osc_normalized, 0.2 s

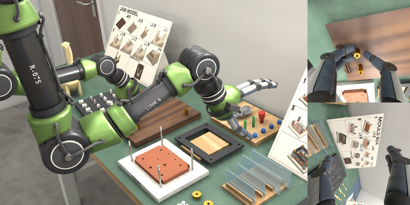R 586 -335 261, 86 -18 -48, 49 -1 87, 126, tips 0 -75 146, 12 74 147, -12 74 147. L 489 187 46, -1 0 -100, 96 -26 -1, 21, tips 0 19 146, 12 -19 147, -12 -19 147. Base. Camera -93 -938 809, 45 74 -49, 82 -57 -10

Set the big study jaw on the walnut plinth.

[0.000, 0.000, 0.000, 0.000, 0.000, 0.000, -1.00, 0.000, 0.000, 0.000, 0.000, 0.000, 0.000, 0.000, 0.000, 0.000, -0.002, 0.004, 0.009, 0.000, 0.000, 0.000, 0.65, 0.000, 0.000, 0.000, 0.000, 0.000, 0.000, 0.000, 0.000, 0.000, 0.000, 0.000, 0.000]
